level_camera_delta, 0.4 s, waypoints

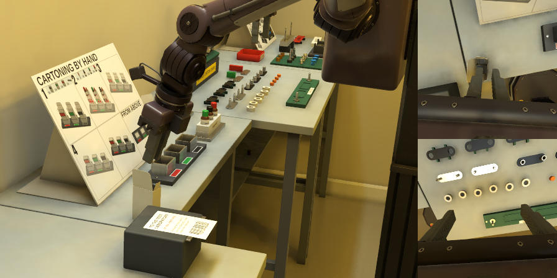R 194 398 2264, 0 100 0, 36 0 93, 110. L -85 473 1283, -26 95 16, 52 0 85, 15. Base. Camera 612, 2 32 95, 100 -6 0

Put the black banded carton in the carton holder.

R500500500500500500500 L500568501500496500500 B500500500
